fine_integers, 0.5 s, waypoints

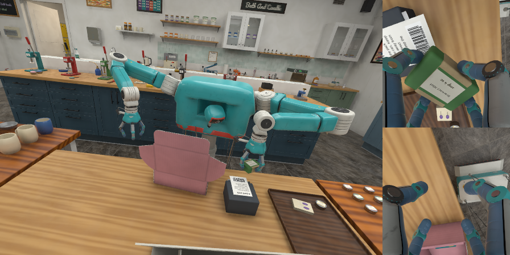R 310 -369 956, 0 0 -100, -59 81 1, 66, tips 0 -40 123, 39 0 123, 0 40 123, -40 0 123. L 325 237 944, 0 0 -100, -77 -63 0, 51, tips 0 28 122, 46 0 123, 0 -36 123, -42 0 123. Base. Camera 1019 99 1387, -89 -20 -41, -26 96 9
30996,-36912,95607,9718,-29856,-75,6640,0,-3984,12316,3922,0,12325,0,3996,12321,-4000,0,12338,32490,23682,94450,28367,-13469,25,5127,0,2838,12236,4603,0,12318,0,-3629,12269,-4209,0,12318,0,0,0

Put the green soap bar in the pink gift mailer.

30986,-36922,95623,9718,-29847,-86,6636,0,-3944,12314,3876,0,12320,0,3930,12319,-3938,0,12337,34123,3896,93925,23359,-20976,12,3676,0,2113,12016,2703,300,12018,0,-1907,11793,-2402,300,11918,-21,0,-2
